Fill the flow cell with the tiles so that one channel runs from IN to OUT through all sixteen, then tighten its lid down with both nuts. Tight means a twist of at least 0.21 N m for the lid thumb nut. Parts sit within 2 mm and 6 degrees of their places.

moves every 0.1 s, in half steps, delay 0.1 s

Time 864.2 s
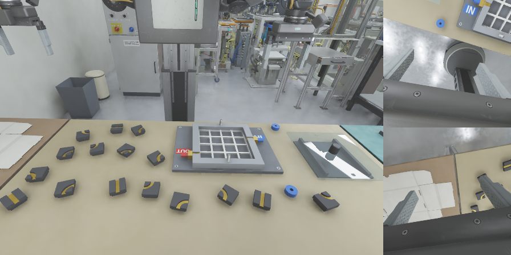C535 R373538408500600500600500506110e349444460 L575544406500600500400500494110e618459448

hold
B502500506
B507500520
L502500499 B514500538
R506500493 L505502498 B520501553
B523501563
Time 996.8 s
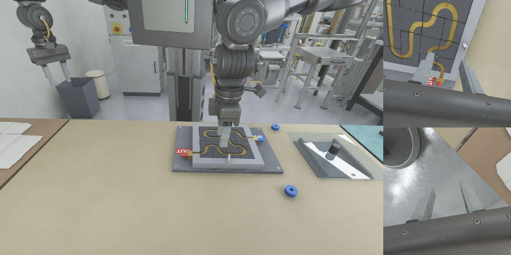C535 R377568423500600500442500419045e336473459 L534580357500600500500500400045e586488377

L632500508
L630498508500500500500
L632500508
L634500507
L634500507
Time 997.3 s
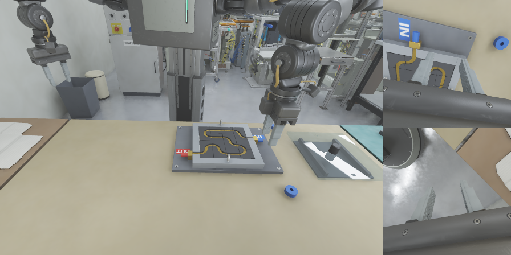C535 R377568423500600500442500419045e336473459 L569580358499600500500500400045e612489395

L632500508
L630500507
L619500507e544508560
L609500505e532504549
L591502504
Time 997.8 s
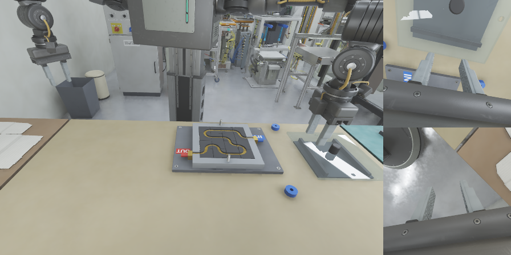C535 R377568423500600500442500419045e336473459 L598580360499600500500500400045e625492412

L571504504
L549504502
L531506502
L513504501
hold
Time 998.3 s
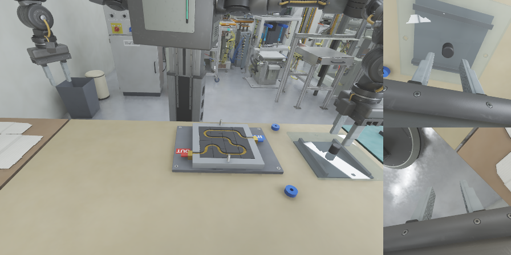C535 R377568423500600500442500419045e336473459 L613582361500600500500500400045e628494416

hold
hold
hold
L499512498
L499526498
L500536500
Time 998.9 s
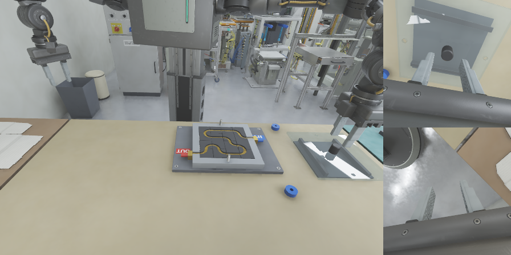C535 R377568423500600500442500419045e336473459 L613584361500600500500500400045e628494415

L500538500
L502534499
L500528500
L500518500
L500510500
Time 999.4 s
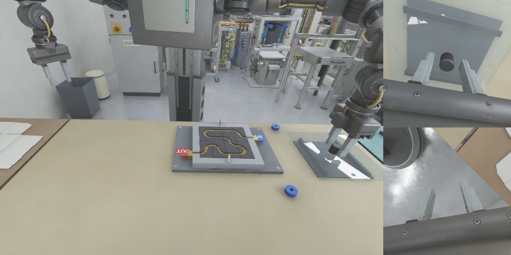C535 R377568423500600500442500419045e336473459 L613592360500600500500500400045e626496413

L500504500
hold
hold
L500500500500500500466
hold
hold
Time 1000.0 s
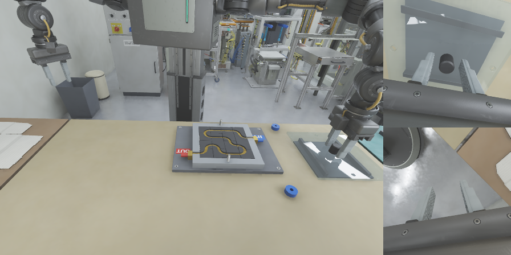C535 R377568423500600500442500419045e336473459 L613593360500600500500500400028e626496413

hold
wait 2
L500498500
L500490500
L498478501
L496456502
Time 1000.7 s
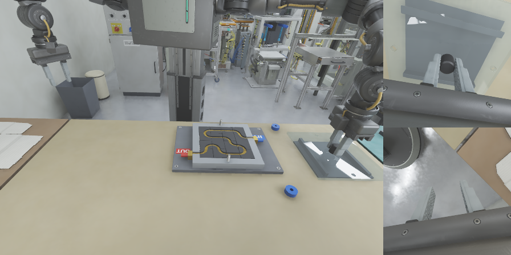C535 R378568422500600500442500419045e336473459 L613591360500600500500500400023e627496414

L492440501
L469428505
L441432506
L414452509
L396478513e480478469
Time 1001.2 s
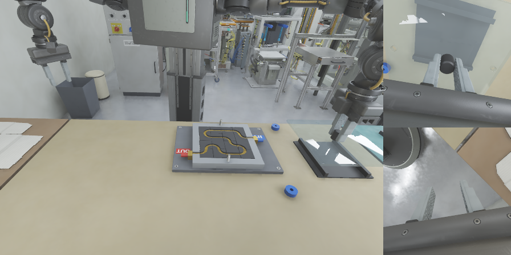C535 R378568423500600500442500419045e336473459 L602577362500600499500499400023e627493414

L388492514
L386494513
L386498515
L388498514
L388498514
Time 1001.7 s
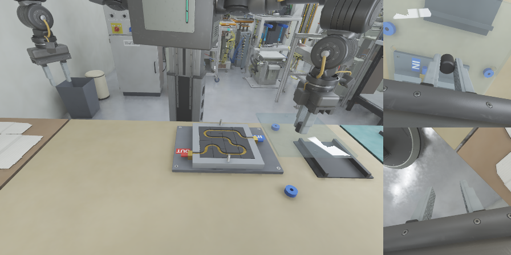C535 R377568423500600500442500419045e336473459 L574576365501600500500500400023e618488401

L386496515e434484433
L386498515e429482433
L386498515e418484433
L388498514
L395500513
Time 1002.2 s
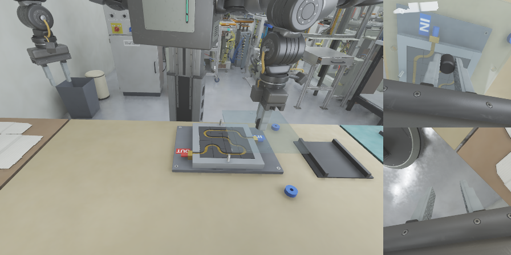C535 R377568422500600500442500419045e336473459 L548576368500600500500500400023e599485384

L409506512
L430512509
L457516506
L479516503
L495512502
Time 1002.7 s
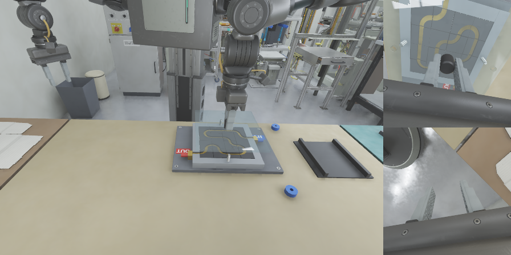C535 R377568422500600500442500419045e336473459 L529580370500600500500500400023e585487376

hold
hold
hold
hold
L498500501
